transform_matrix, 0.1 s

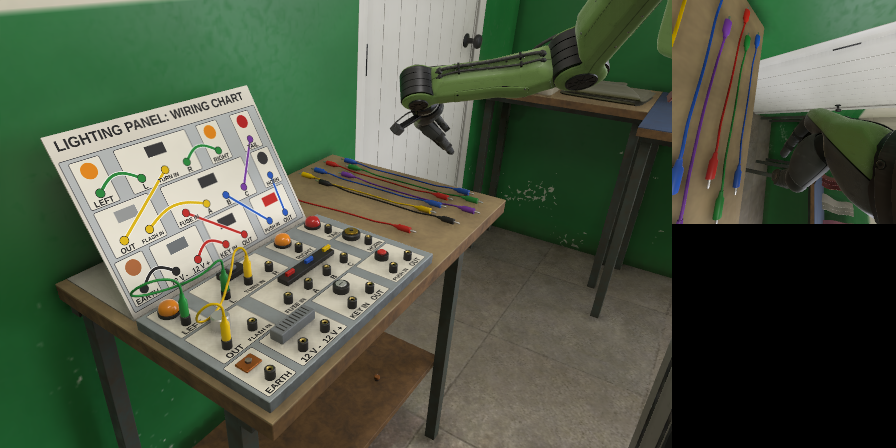R 266 -585 933, -64 -15 -75, 29 -96 -5, 11, tips 15 29 124, 15 66 126, 7 44 74, -10 40 66. Camera 429 564 1332, 7 -88 -47, -100 -8 1
matrix: 0.711 0.286 -0.642 0.266 0.250 -0.957 -0.150 -0.585 -0.657 -0.054 -0.752 0.933; gripper: 0.011; thumb: 0.015 0.029 0.124; index: 0.015 0.066 0.126; middle: 0.007 0.044 0.074; ring: -0.010 0.040 0.066

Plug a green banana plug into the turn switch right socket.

matrix: 0.682 0.143 -0.717 0.251 0.172 -0.985 -0.033 -0.584 -0.711 -0.101 -0.696 0.932; thumb: 0.015 0.028 0.124; index: 0.015 0.066 0.125
